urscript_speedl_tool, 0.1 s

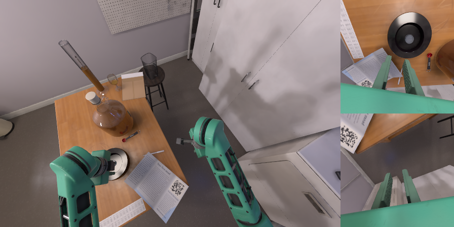R 118 595 110, 0 100 0, -27 0 96, 26. L -252 589 17, -1 100 0, -13 0 99, 30. Base. Head -12 64. Camera 1679, 0 90 44, 100 0 0

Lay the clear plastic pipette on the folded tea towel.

speedl(in_tool([0.236, 0.057, 0.020, 0.00, 0.00, 0.00]), a=5) # right
rq_move(190) # right
speedl(in_tool([0.000, 0.000, 0.000, 0.00, 0.00, 0.00]), a=5) # left
rq_move(182) # left
set_base([0.000, 0.000, 0.00])
set_head([0.00, 0.00])
